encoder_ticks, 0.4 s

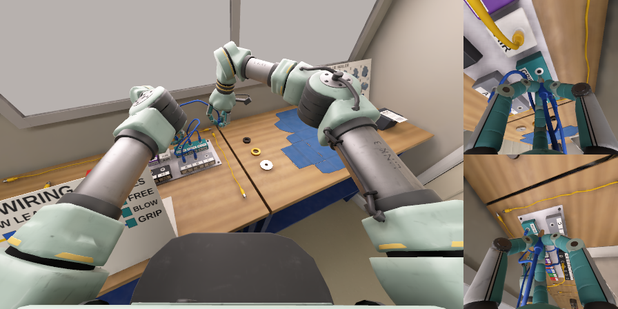R joints 100 1 -95 52 -107 94 47, 638 52 213, 15 18 -97, -91 41 -6, 7, tips 0 -13 144, 10 4 144, -10 5 144. L joints 96 -13 116 57 60 89 -38, 670 261 89, 15 -20 -97, 85 52 2, 7, tips 0 14 143, 8 -5 142, -8 -6 142. Torso joints 391. Base. Head 0 46. Camera 109 1 576, 69 0 -72, 0 -100 0
3190,2056,968,2644,826,3117,2587,7,0,-13,144,10,4,144,-10,5,144,3144,1898,3365,2695,2735,3057,1610,7,0,14,143,8,-5,142,-8,-6,142,391,0,0,2048,2049,2570

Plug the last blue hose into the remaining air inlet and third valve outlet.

3190,2056,968,2645,826,3117,2587,25,-1,14,124,-17,-16,119,18,-16,118,3137,1896,3357,2691,2740,3055,1650,21,0,-11,127,-19,12,117,19,11,118,391,0,0,2048,2049,2570
